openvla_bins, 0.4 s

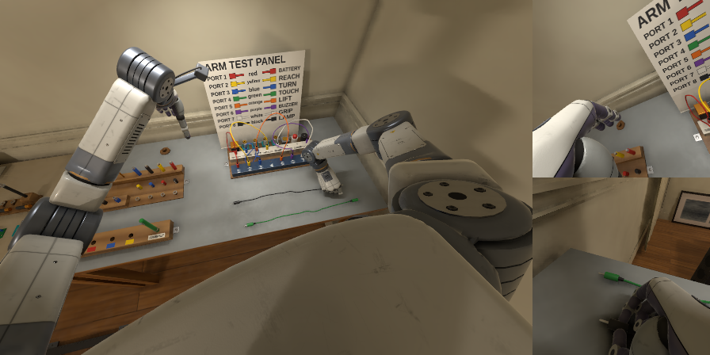R 325 44 854, 50 36 79, 23 82 -52, 1, tips 17 34 106, 18 57 108, 7 44 64, -10 41 57, -22 41 52. L -255 -167 565, 0 54 84, 46 75 -48, 96, tips 15 12 123, 21 -106 124, 4 -106 125, -13 -107 122, -28 -104 102. Base. Camera 741, 0 -54 -84

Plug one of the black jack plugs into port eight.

124 118 111 120 104 152 0 128 128 128 128 128 128 128 128 128 128 129 127 128 128 128 128 128 128 128 128 128 255 128 128 128 128 128 128 128 128 128 128 128 128 128 128 128 128 128 128
